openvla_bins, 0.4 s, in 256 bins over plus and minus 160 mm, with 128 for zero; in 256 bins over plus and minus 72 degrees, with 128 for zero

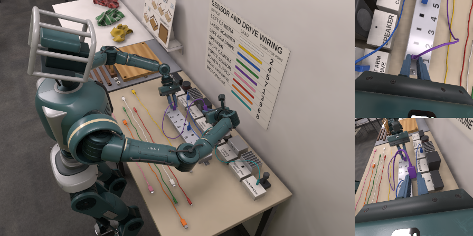R 142 -31 1439, -40 -17 90, 89 -32 34, 16. L -20 -68 1660, 24 94 25, -89 31 -32, 16. Base. Camera 1167, 0 -72 -70

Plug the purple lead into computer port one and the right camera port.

128 128 128 128 128 128 0 128 135 132 128 128 128 0 128 128 128
